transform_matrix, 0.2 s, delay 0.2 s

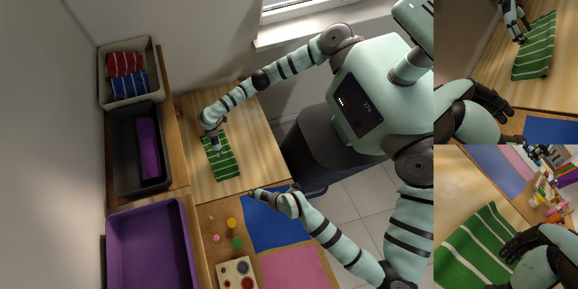R 540 -103 46, 0 0 -100, 0 100 0, 39, tips 13 14 104, 18 65 106, 3 65 106. L 427 171 122, 0 0 -100, -80 61 0, 26, tips 13 -20 104, 18 -59 105, 3 -59 105. Base. Camera 572 258 955, -3 -40 -92, -97 23 -7
right matrix: -1.000 -0.002 -0.005 0.540 -0.002 1.000 0.003 -0.103 0.005 0.003 -1.000 0.046; gripper: 0.039; thumb: 0.013 0.014 0.104; index: 0.018 0.065 0.106; middle: 0.003 0.065 0.106
left matrix: -0.606 -0.795 0.003 0.427 -0.795 0.606 0.001 0.171 -0.003 -0.002 -1.000 0.122; gripper: 0.026; thumb: 0.013 -0.020 0.104; index: 0.018 -0.059 0.105; middle: 0.003 -0.059 0.105
base: 0.000 0.000 0.000

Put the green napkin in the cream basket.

right matrix: -0.997 -0.083 -0.001 0.539 -0.084 0.997 0.003 -0.102 0.001 0.003 -1.000 0.024; thumb: 0.013 0.014 0.105
left matrix: -0.607 -0.795 0.003 0.427 -0.795 0.607 0.001 0.171 -0.003 -0.002 -1.000 0.122; gripper: 0.027; thumb: 0.013 -0.020 0.105; middle: 0.003 -0.058 0.106
